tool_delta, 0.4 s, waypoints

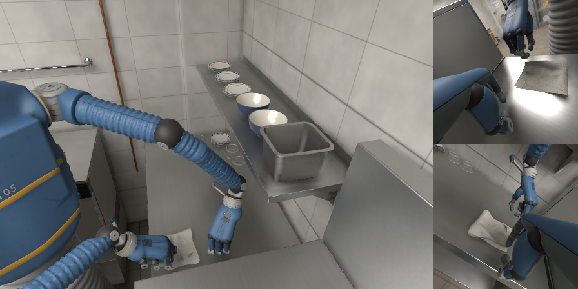R -249 1102 666, 3 100 1, 96 -3 27, 13, tips 30 47 176, 31 103 178, 11 70 119, -19 64 106. L 12 1111 757, -1 100 1, 39 -1 92, 9, tips 30 -50 176, 32 -101 179, 11 -70 120, -18 -65 107. Camera 2003, 0 58 82, 100 0 0

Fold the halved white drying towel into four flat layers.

R501523521500500500499t500499500i500500500m500500499r500500500 L521483496503503471501t500500500i500500500m500500500r500500500
